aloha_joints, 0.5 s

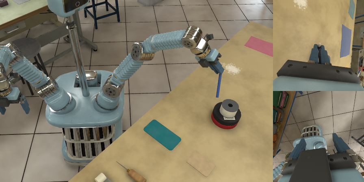R joints -22 10 3 68 -20 110 19, 424 -202 933, 0 0 -100, 0 -100 0, 94. L joints 72 7 44 39 -50 86 -96, 296 711 1025, 12 67 -74, 67 50 56, 10. Torso joints 254. Camera 1109 302 1782, -68 3 -74, 4 100 0
[1.249, 0.124, 0.774, 0.683, -0.874, 1.500, -1.678, 0.11, -0.377, 0.171, 0.044, 1.185, -0.348, 1.914, 0.325, 1.00, 0.254]

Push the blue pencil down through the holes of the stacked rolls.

[0.931, 0.197, 0.789, 0.619, -1.285, 1.440, -2.000, 0.00, -0.377, 0.171, 0.044, 1.184, -0.347, 1.915, 0.325, 1.00, 0.254]
